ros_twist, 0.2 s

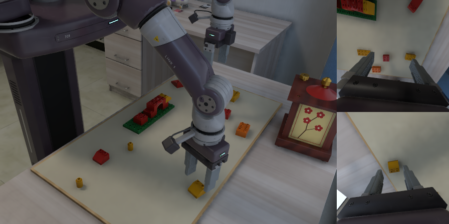R 585 -107 63, 0 1 -100, -97 26 0, 53. L 414 251 169, 0 0 -100, 0 100 0, 94. Base. Camera 791 -567 583, -46 69 -57, 81 58 5

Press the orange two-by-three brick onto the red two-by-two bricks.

right_twist: {linear: {x: -0.002, y: -0.003, z: -0.016}, angular: {x: 0.00, y: 0.00, z: 0.00}}
right_gripper: {position: 0.053}
left_twist: {linear: {x: 0.000, y: 0.000, z: 0.000}, angular: {x: 0.00, y: 0.00, z: 0.00}}
left_gripper: {position: 0.094}
cmd_vel: {linear: {x: 0.000, y: 0.000}, angular: {z: 0.00}}
